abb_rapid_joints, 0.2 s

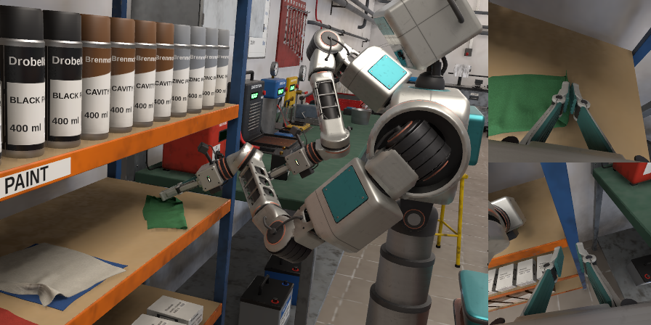R joints 124 4 -132 139 -164 101 119, 483 -111 996, 81 -7 -59, -9 -100 0, 26. L joints 42 -3 -48 86 9 -102 -91, 724 50 950, 85 19 -50, 22 -98 0, 3. Torso joints 308. Camera 71 1442 1424, 28 -93 -23, -95 -31 9
T_ROB_R: MoveAbsJ [124.0,3.5,-131.8,139.3,-163.9,100.5,118.8], vmax, fine, tool0;
T_ROB_R: g_MoveTo 26.2;
T_ROB_L: MoveAbsJ [41.6,-2.6,-47.6,86.4,8.8,-102.0,-91.2], vmax, fine, tool0;
T_ROB_L: g_MoveTo 2.9;
Set_torso [308.0];

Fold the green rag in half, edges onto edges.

T_ROB_R: MoveAbsJ [124.0,3.5,-131.9,139.2,-163.9,100.5,118.8], vmax, fine, tool0;
T_ROB_L: MoveAbsJ [42.2,-2.5,-48.2,85.7,9.5,-101.3,-91.2], vmax, fine, tool0;
T_ROB_L: g_MoveTo 0.0;
